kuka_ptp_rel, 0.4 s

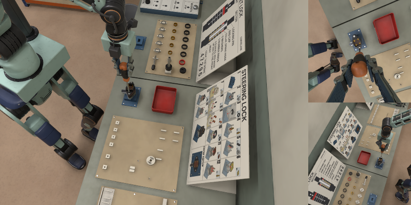R joints -2 13 26 117 -7 52 107, 395 169 1050, 0 0 -100, 97 24 0, 31. Torso joints 398. Base. Camera 762 -244 1768, -24 42 -87, 87 50 0

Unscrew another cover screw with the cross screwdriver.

PTP_REL {A1 -0.25, A2 0.73, A3 -0.18, A4 0.50, A5 -0.46, A6 -1.14, A7 0.41}
GRIP(21.6)
